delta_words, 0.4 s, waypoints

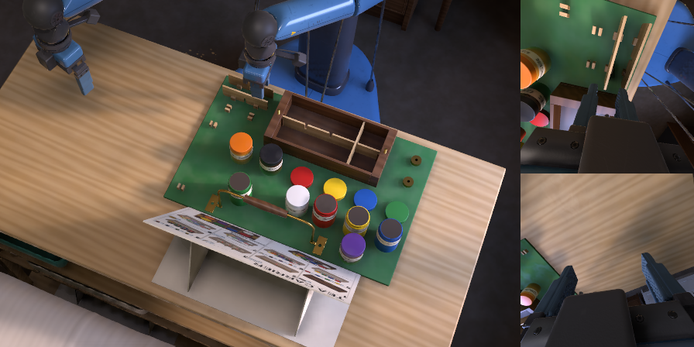R -412 1381 896, 0 100 0, -76 0 65, 94. L -3 1512 945, 0 100 -1, 33 0 94, 28. Base. Camera 1614, 0 90 43, 100 0 0

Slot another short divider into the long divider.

R right 0 L left 9 down 8 away 3 cw 3 B500500500
